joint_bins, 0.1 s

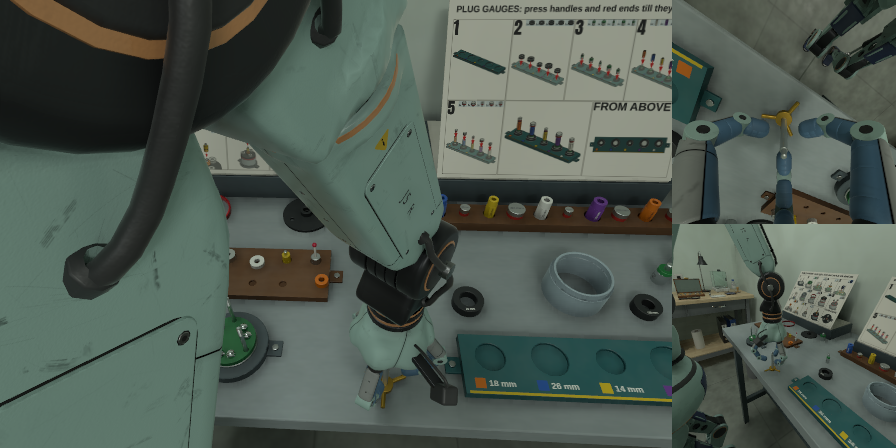R joints 29 13 134 8 27 -129, 283 -166 923, 0 0 -100, -6 100 0, 36, tips 0 -26 133, 22 13 133, -22 13 133. Torso joints 280. Base. Camera 27 -127 1467, 69 6 -72, 6 -100 -2

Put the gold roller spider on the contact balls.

128 128 128 128 128 128 61 128 130 128 126 127 128 130 127 128 128 128 128 128
